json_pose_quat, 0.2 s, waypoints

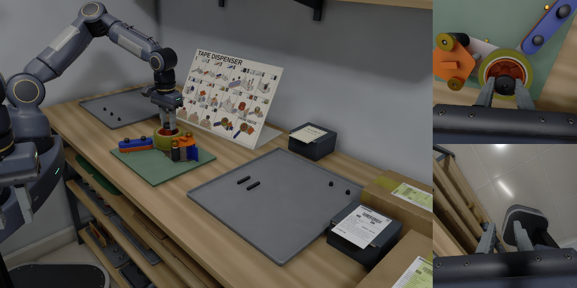R 336 -399 230, 0 0 -100, -94 -34 0, 30. L 502 246 94, 1 0 -100, -76 65 0, 33. Base. Camera 664 -846 607, 0 88 -47, 100 0 0
{"right": {"position": [0.336, -0.399, 0.230], "rotation": [0.001, -0.819, 0.574, -0.001], "gripper": 0.030}, "left": {"position": [0.502, 0.246, 0.094], "rotation": [0.004, -0.418, 0.909, 0.000], "gripper": 0.033}, "base": [0.000, 0.000, 0.000]}

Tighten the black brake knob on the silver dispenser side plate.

{"right": {"position": [0.336, -0.400, 0.230]}, "left": {"position": [0.501, 0.245, 0.093], "rotation": [0.000, -0.258, 0.966, 0.001], "gripper": 0.027}}
